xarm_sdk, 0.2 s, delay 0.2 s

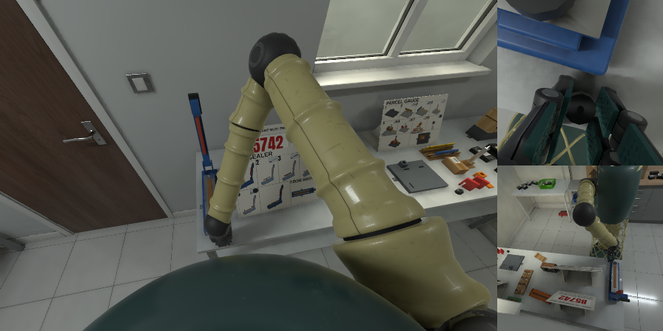R 436 55 28, 13 1 -99, 5 -100 0, 23. Base. Head -8 49. Camera 127 -11 847, 65 -9 -76, -13 -99 0
arm.set_servo_cartesian([436.2, 55.1, 28.1, 180.0, -7.7, 2.9])
arm.set_gripper_position(177)
base.move(0.0, 0.0, 0.0)
head.move(-7.6, 49.1)

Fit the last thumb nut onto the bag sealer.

arm.set_servo_cartesian([436.5, 55.0, 36.0, 179.9, -7.8, 2.9])
arm.set_gripper_position(140)
head.move(-7.7, 48.9)
